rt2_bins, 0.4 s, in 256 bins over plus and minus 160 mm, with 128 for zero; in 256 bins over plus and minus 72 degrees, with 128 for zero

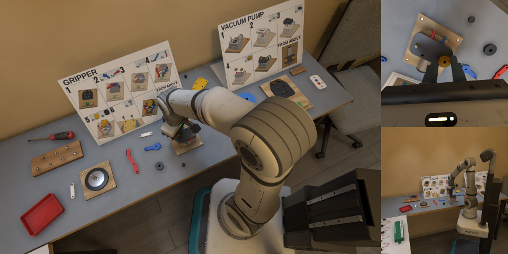R 321 -241 894, 0 0 -100, 39 92 0, 24. Base. Camera 196 114 1651, 10 -46 -88, -99 -14 -3

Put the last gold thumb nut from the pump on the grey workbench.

0 128 128 128 128 128 209 212 128 128 128
